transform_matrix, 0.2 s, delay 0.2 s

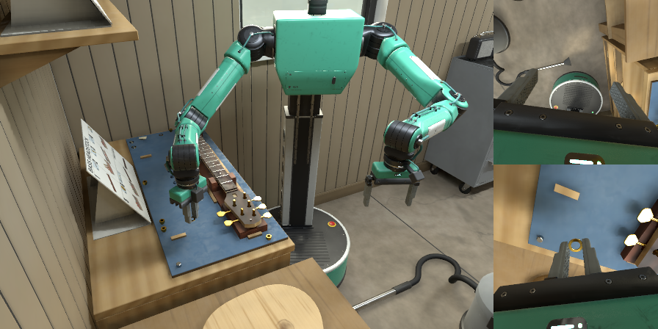R 678 -443 130, 1 -1 -100, -81 58 -1, 20. L 702 130 197, 0 0 -100, 0 -100 0, 110. Base. Camera 1524 -258 833, -85 -1 -52, 0 100 -2
right matrix: -0.583 -0.813 0.010 0.678 -0.813 0.583 -0.008 -0.443 0.001 -0.013 -1.000 0.130; gripper: 0.020
left matrix: 1.000 0.001 -0.003 0.702 0.001 -1.000 0.001 0.130 -0.003 -0.001 -1.000 0.197; gripper: 0.110
base: 0.000 0.000 0.000

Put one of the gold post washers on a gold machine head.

right matrix: -0.582 -0.813 0.002 0.619 -0.813 0.582 -0.001 -0.337 0.000 -0.002 -1.000 0.128; gripper: 0.000
left matrix: 1.000 0.001 -0.001 0.702 0.001 -1.000 0.000 0.131 -0.001 0.000 -1.000 0.197
base: 0.000 0.000 -0.001
